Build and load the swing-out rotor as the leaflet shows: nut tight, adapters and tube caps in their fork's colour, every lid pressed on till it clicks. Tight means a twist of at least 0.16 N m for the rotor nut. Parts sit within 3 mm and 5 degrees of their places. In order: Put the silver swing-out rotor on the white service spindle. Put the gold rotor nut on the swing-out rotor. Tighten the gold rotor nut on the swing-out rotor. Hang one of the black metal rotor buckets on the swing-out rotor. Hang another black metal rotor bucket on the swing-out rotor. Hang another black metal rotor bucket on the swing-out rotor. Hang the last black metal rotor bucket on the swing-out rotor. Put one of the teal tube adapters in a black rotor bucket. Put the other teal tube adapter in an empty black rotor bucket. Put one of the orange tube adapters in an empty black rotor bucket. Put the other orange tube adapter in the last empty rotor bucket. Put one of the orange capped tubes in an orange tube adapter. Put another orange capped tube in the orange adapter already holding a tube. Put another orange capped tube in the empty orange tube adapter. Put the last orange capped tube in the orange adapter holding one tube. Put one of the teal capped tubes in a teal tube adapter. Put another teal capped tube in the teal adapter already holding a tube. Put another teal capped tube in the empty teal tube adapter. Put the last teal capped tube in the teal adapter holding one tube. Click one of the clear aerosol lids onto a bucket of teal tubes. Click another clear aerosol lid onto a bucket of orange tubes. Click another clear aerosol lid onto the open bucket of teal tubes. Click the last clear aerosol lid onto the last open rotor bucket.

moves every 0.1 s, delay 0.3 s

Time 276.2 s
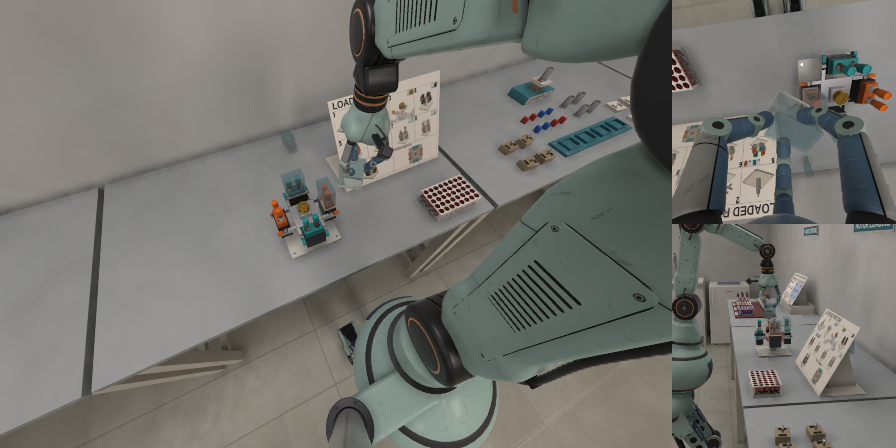C560 R510596341496600501401496511033t500478644i523512645m478512645e544504264

R471520479499480500500
R483519487499488501500
R491514493499494501500
Rm536483476
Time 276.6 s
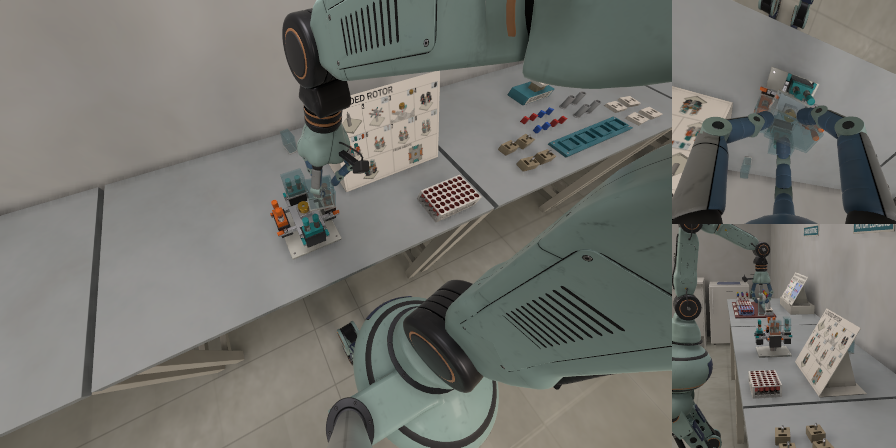C560 R492599328498600499405497468033t500478644i523512645m478512645e544505266

hold
R500500500
hold
hold
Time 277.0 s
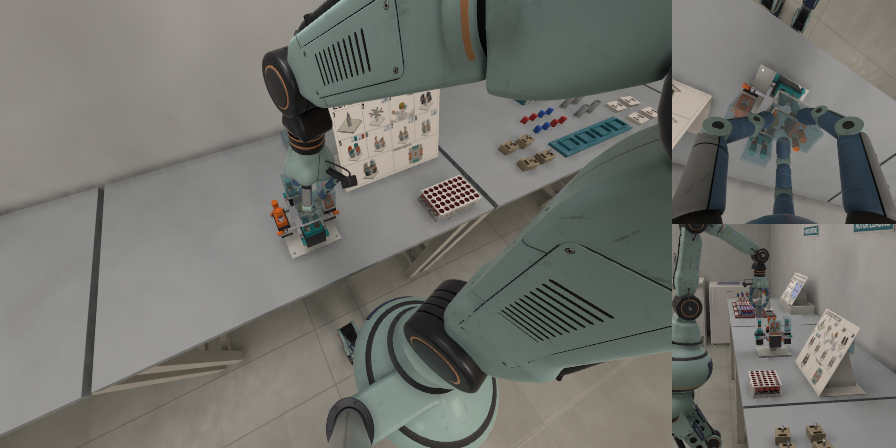C560 R488604325497600498408497461033t500478644i523512645m478512645e542505267

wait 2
R500502501i463484475m536483475
R500505501
R500512501
R500519500
R500522500
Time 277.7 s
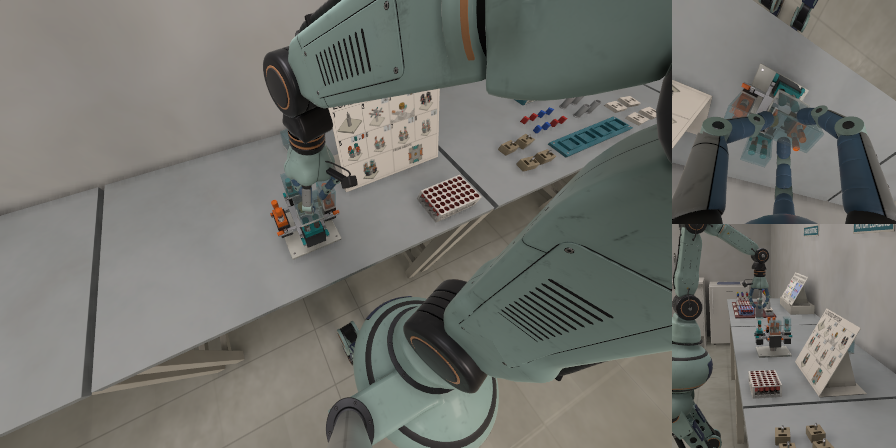C560 R488605325497600498408496461033t500478644i523512645m478512645e542505267

R500520500
R500514500
R500508500
R500503500
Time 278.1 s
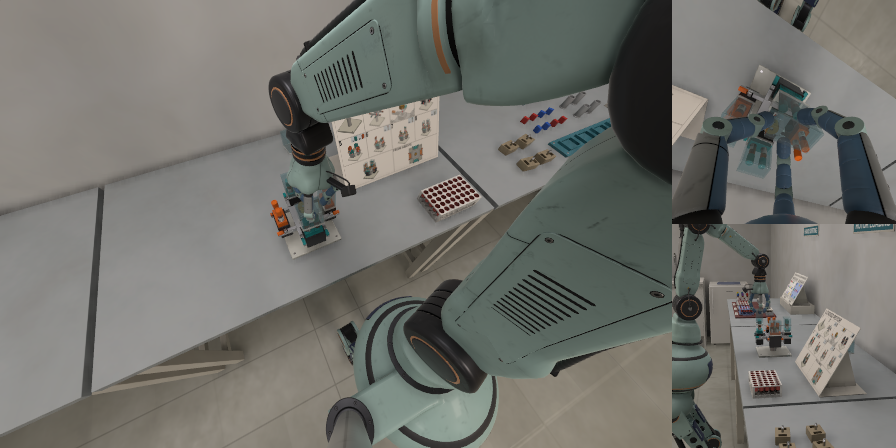C560 R488613326497600498408496461033t500479644i523512645m478512645e539506271

R500501500
hold
hold
hold
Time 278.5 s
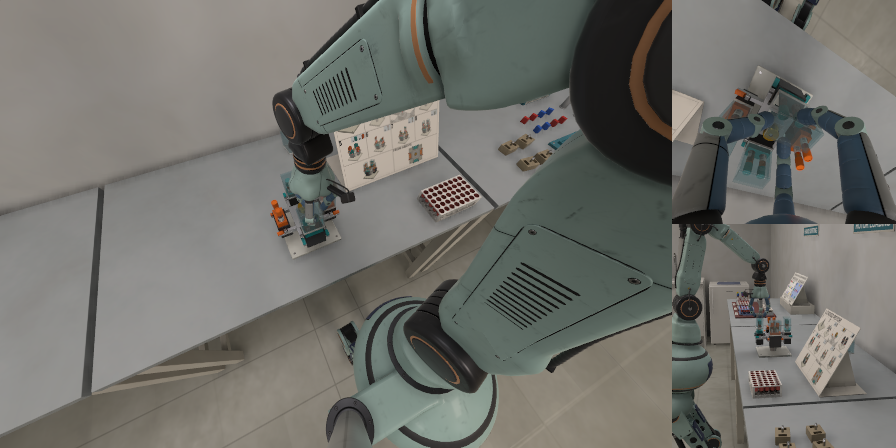C560 R488616326497600498408496461033t500479644i523512645m478512645e538506272

R500500500500499500500
R500502500
R500503500
R500504500t500522489
R500505499
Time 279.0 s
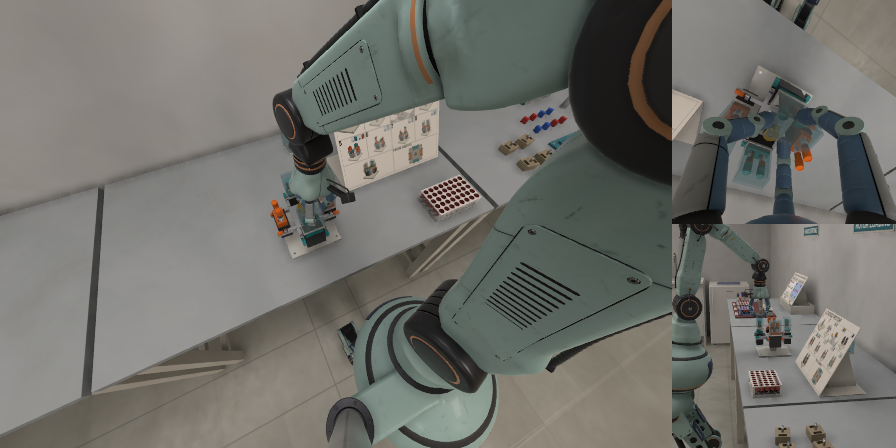C560 R488617326497600498408496460033t500479644i523512645m478512645e538506272

R500506499
R500506500
hold
R500501500
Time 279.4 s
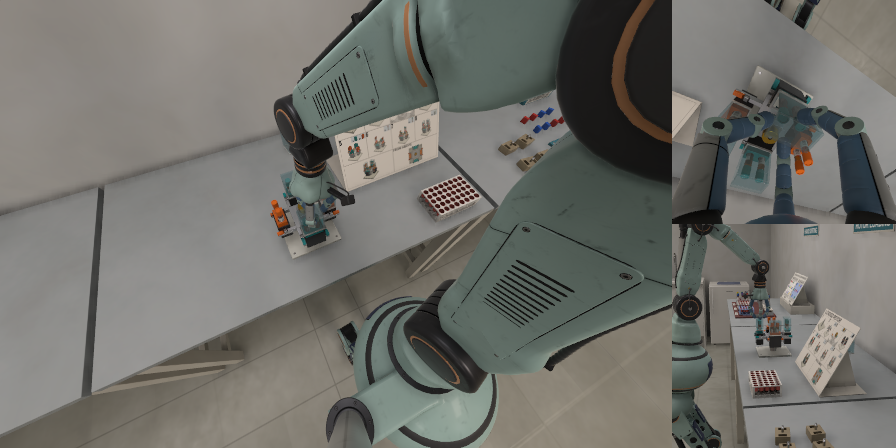C560 R488619325497600498408496460033t500478644i523512645m478512645e537506273

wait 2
Rt500521489i463484474m537484474
R501502501
R501504501
R501505500
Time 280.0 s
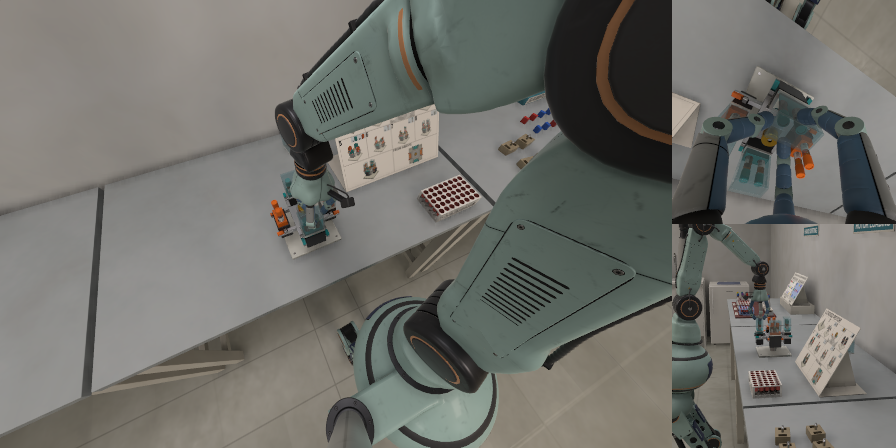C560 R488620325497600498408496460033t500478644i523512645m478512645e537506273

R500505500
R500506500
R500507500
R500508500
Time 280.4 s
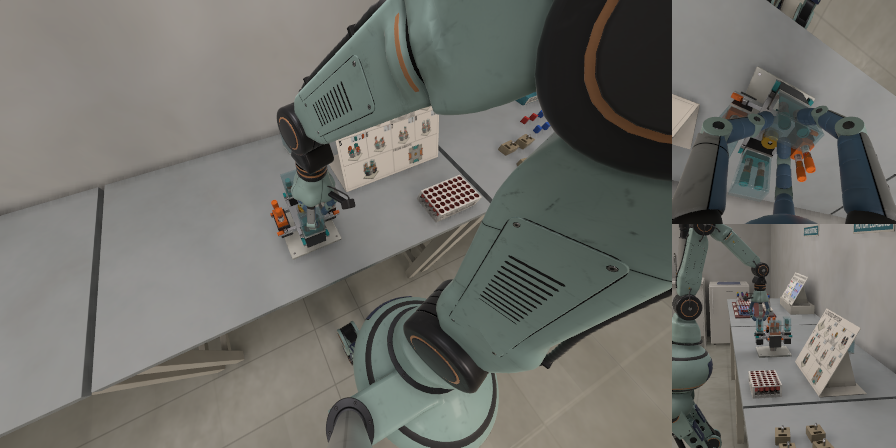C560 R489621326497600498408496460033t500478644i523512645m478512645e536507274

R500510500
R500512500t500523487i466481477m534481476
R499500501500500500500
R500499500
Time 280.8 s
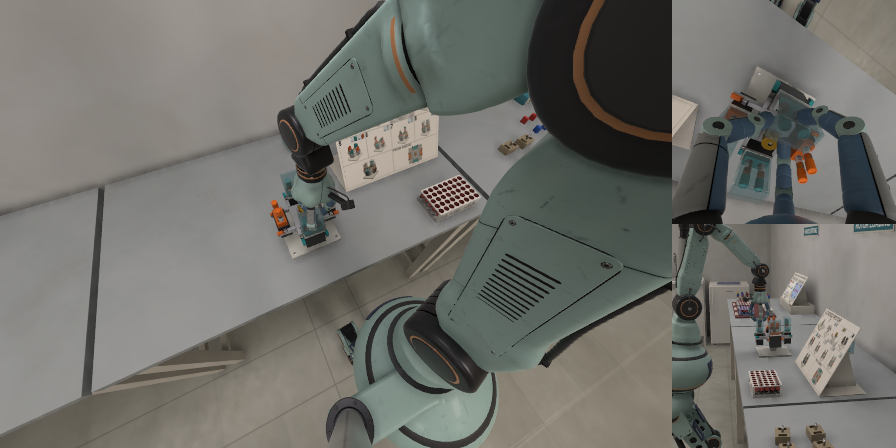C560 R488622326496600498408496460032t500479644i523513644m478513645e536507275

hold
hold
hold
hold
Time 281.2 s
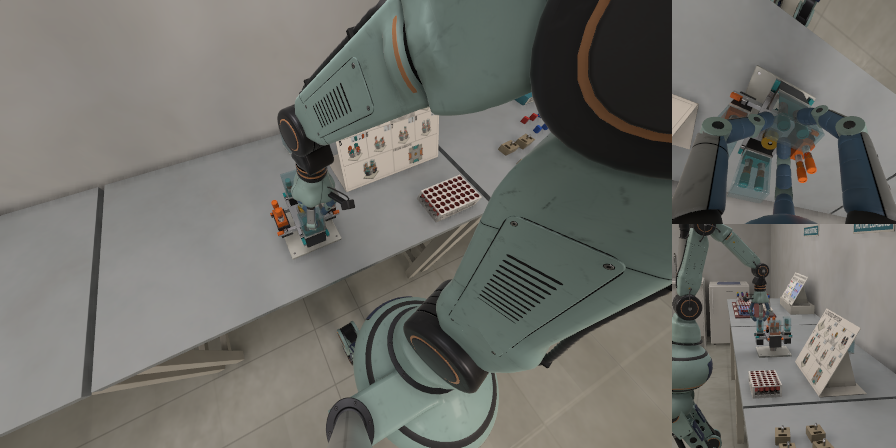C560 R488622326496600498408496460032t500479643i523512645m478512645e536507274

R500500500
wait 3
Rt500522488i467483479m533482478
Rt500511495i483491492m517490492
R501501500t500499500i500500501m500500501
Rt500498500i502501500m498501500
Rt500496500i503502500m497502500
Rt500492501i505503500m495503500
R500501500t500490502i506505501m494504501
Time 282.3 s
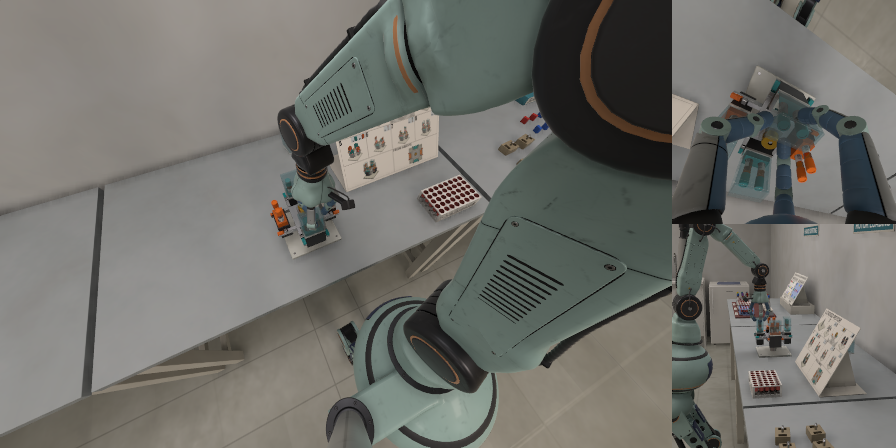C560 R489622326496600498408496460037t500477644i525513646m476513646e536507274

Rt500492502i503503501
hold
Rt500498501
hold
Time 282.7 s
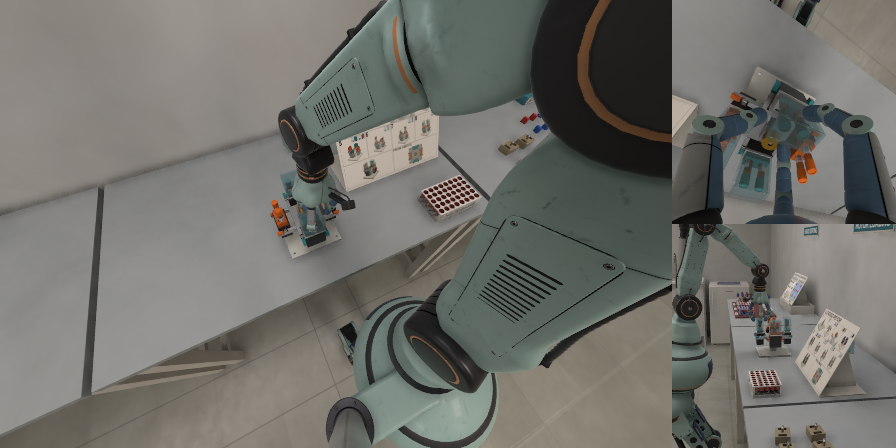C560 R489622326496600498408496460050t500468645i530517646m471516646e536507274

R500499500
R500498500t500499500
R500497500i500501500
R500497500
R500495500
R500493500
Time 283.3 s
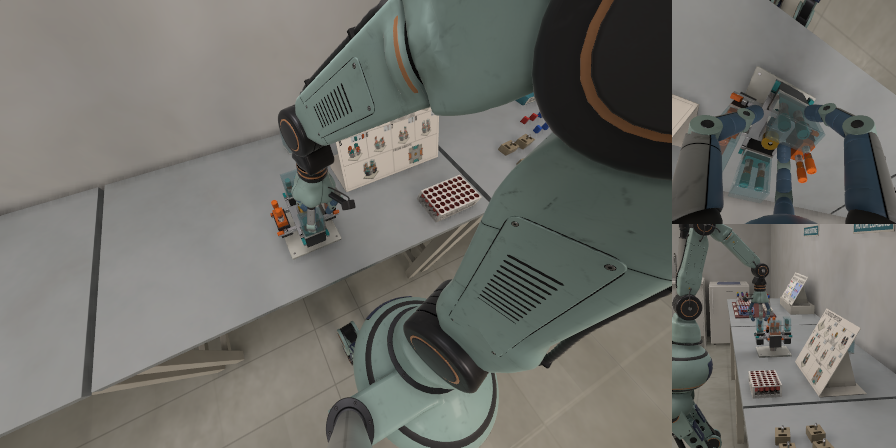C560 R489622326496600498408496460054t500465646i530517646m469517646e536507274

R500488500
R500481500
R500477499
R500476499
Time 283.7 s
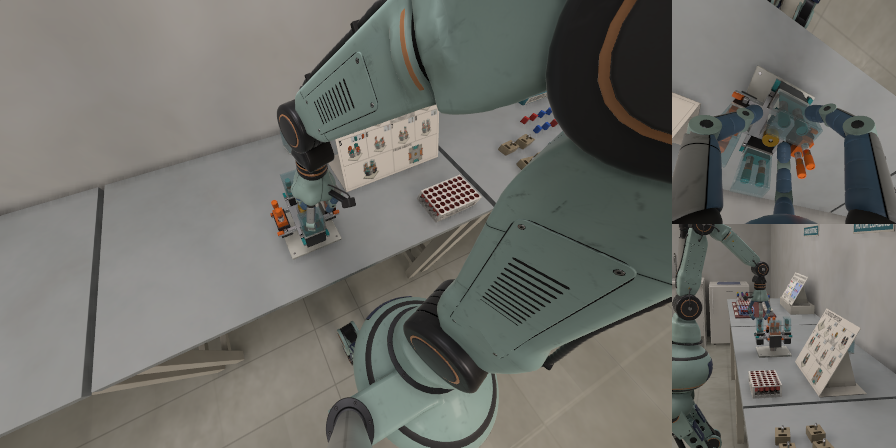C560 R489619326496600498408496460055t500464646i530518646m469517646e538506272

R500482500
hold
hold
hold
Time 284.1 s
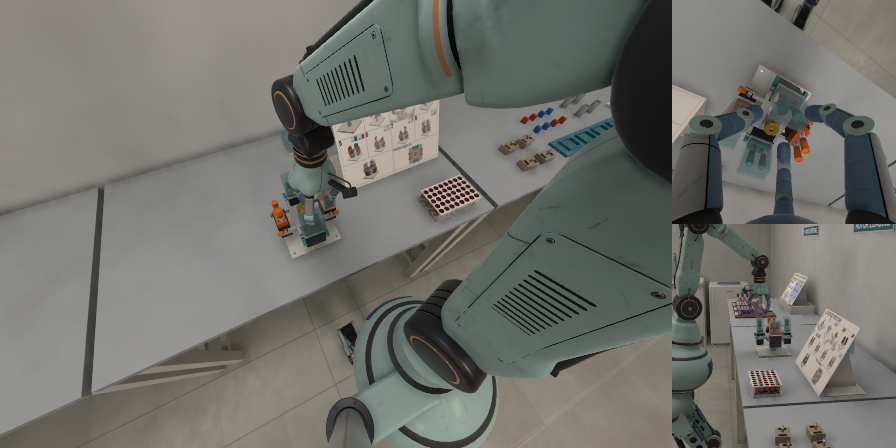C560 R489610326496600498408496460055t500464646i530518646m469517646e541505269

hold
B502500500
B511500500
R499500501 B526501500
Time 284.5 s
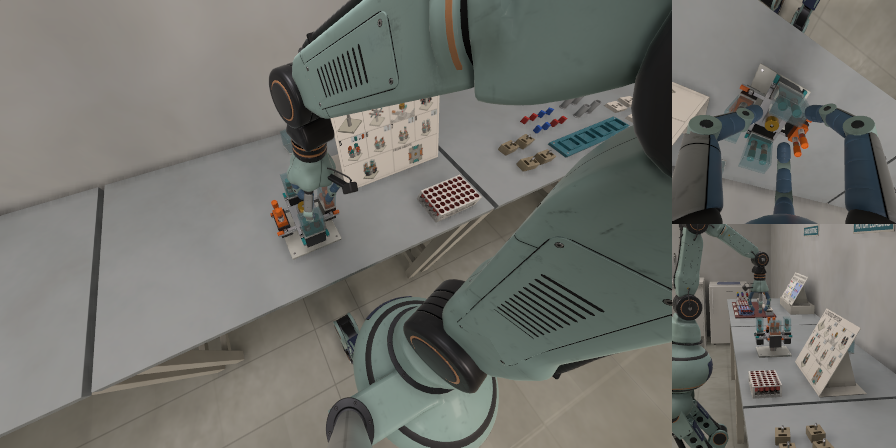C560 R489608325496600498408496460055t500464646i530518646m469517646e541505268

B539501500
B545501500
B543500499
B531500499
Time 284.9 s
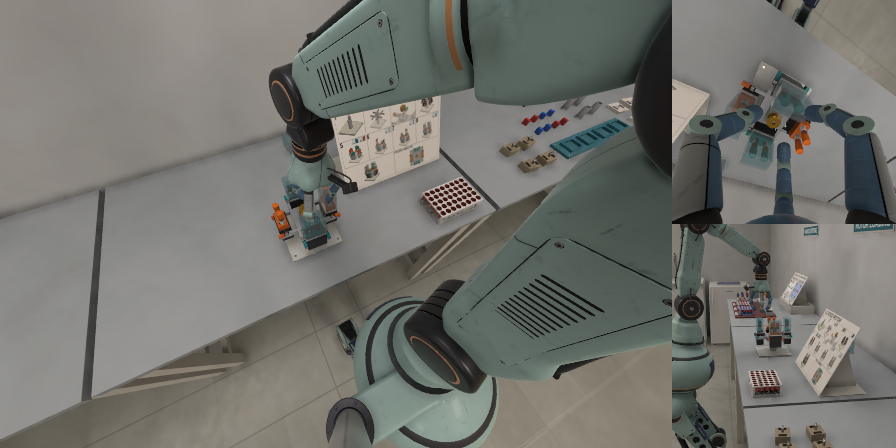C560 R488608326496600499408496460055t500464646i530518646m469517646e540505272

B512500500
hold
hold
hold
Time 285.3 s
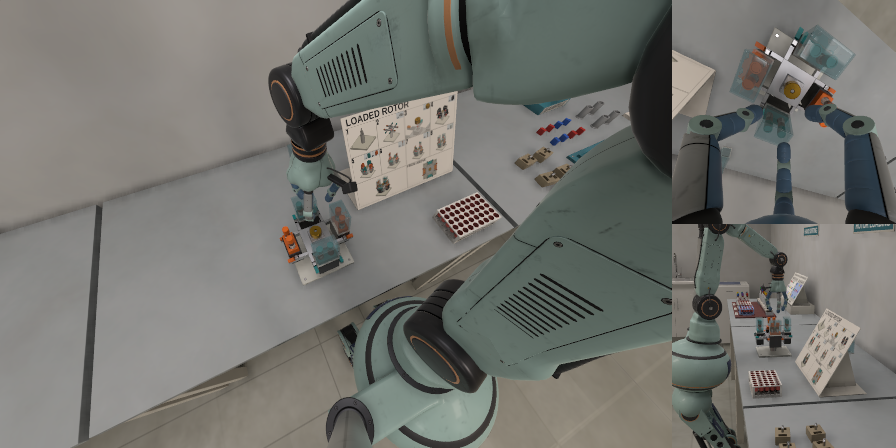C561 R489609325497600498408496460055t500464646i530518646m469517646e542505267

hold
hold
hold
hold
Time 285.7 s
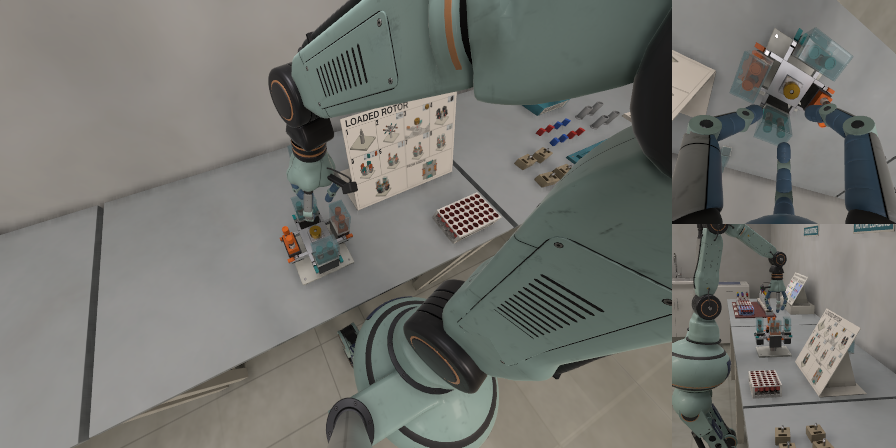C560 R489608326496600498408496460055t500464646i530518646m469517646e541505268

hold
hold
R498492507500503500500
R495485517500507500500
